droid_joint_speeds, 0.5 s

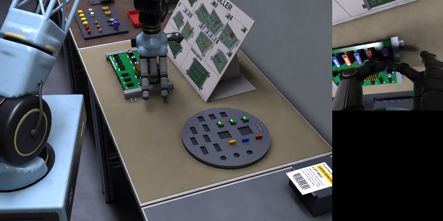R joints -62 44 3 103 -2 32 152, 339 609 49, -1 3 -100, 9 -100 -3, 8, tips 0 -17 158, 30 95 177, 0 15 160, -30 108 170. Torso joints 580. Camera 346 -684 919, 2 79 -62, 100 -3 0

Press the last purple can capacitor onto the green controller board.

[0.00, -0.03, 0.00, 0.01, 0.01, 0.02, 0.00, 0.92, 0.000, -0.015, 0.006, 0.000, 0.014, -0.006, 0.000, 0.021, 0.006, 0.000, 0.008, -0.004, 0.000]
